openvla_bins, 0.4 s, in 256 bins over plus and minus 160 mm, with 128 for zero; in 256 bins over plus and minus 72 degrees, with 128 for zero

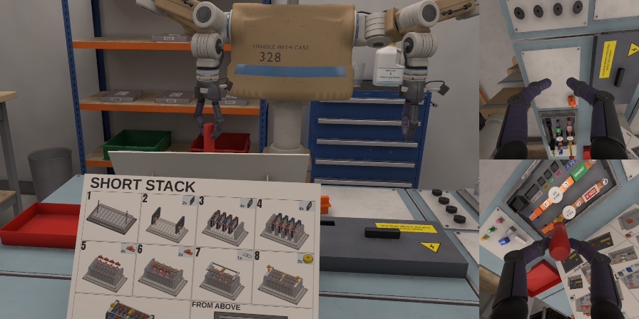R -86 -74 1218, 0 95 33, 67 24 -70, 23, tips 0 -19 145, 0 20 146. L 457 -70 1194, -1 95 32, -13 32 -94, 24, tips 0 20 146, 0 -20 146. Base. Camera 537, 1 -95 -32

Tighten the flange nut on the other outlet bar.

128 124 127 128 111 122 16 128 128 128 128 128 128 128 128 128 128 128 128 49 128 128 128 128 128 128 128 128 128
